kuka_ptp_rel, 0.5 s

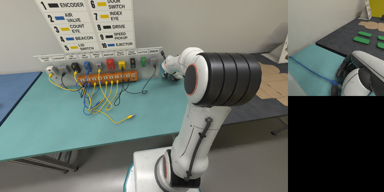R joints 9 10 114 -55 30 108, 691 -146 857, 47 21 -86, 26 -96 -9, 14, tips 24 42 155, 25 92 157, 9 62 105, -14 57 94, -30 56 84. Torso joints 346. Base. Head -8 49. Camera 19 145 1410, 65 -9 -75, -14 -99 0

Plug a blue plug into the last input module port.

PTP_REL {A1 -0.11, A2 0.21, A3 0.57, A4 -1.16, A5 -0.53, A6 1.64}
